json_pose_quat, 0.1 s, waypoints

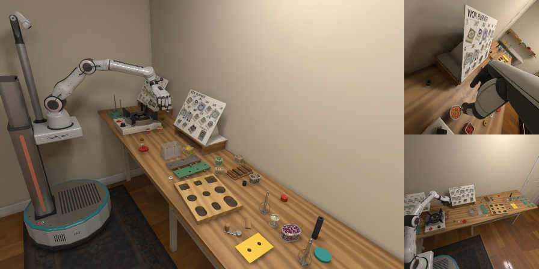R 744 -337 190, 0 0 -100, 28 -96 0, 34, tips 22 28 177, 22 105 178, 9 62 105, -14 57 94, -30 55 84. Base. Camera 11 -1862 748, 54 74 -41, 82 -57 5
{"arm": {"position": [0.744, -0.337, 0.190], "rotation": [0.001, 0.990, 0.144, 0.000], "gripper": 0.034, "thumb": [0.022, 0.028, 0.177], "index": [0.022, 0.105, 0.178], "middle": [0.009, 0.062, 0.105], "ring": [-0.014, 0.057, 0.094], "little": [-0.030, 0.055, 0.084]}, "base": [0.000, 0.000, 0.000]}

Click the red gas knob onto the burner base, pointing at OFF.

{"arm": {"position": [0.744, -0.336, 0.190], "rotation": [-0.002, 0.990, 0.143, 0.001], "gripper": 0.035, "thumb": [0.022, 0.027, 0.177], "index": [0.021, 0.105, 0.178]}, "base": [0.000, -0.003, 0.000]}
